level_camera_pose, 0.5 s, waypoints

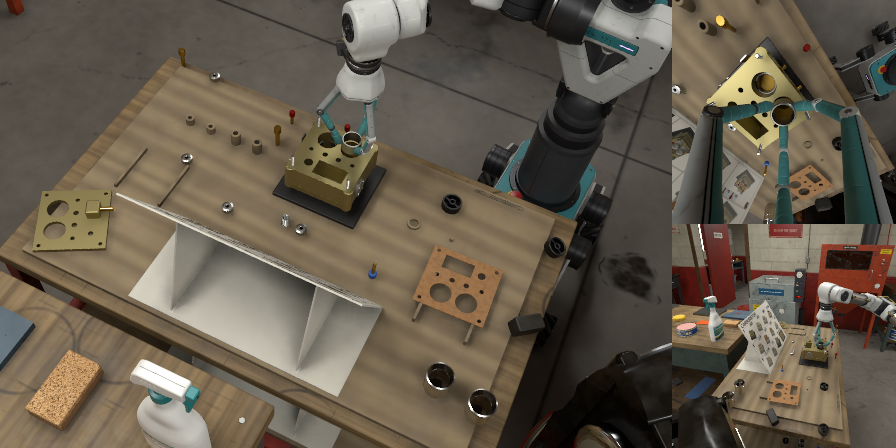R 106 1121 952, 0 100 0, 100 0 -9, 35, tips 0 -25 199, 21 11 198, -20 11 199. Base. Camera 1250, 5 83 56, 100 -7 0
R527780488500600500600500491035t500500500i500500500m500500500 B500500500

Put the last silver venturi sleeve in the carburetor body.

R526783488500600500600500491020t500509498i490492497m509494497
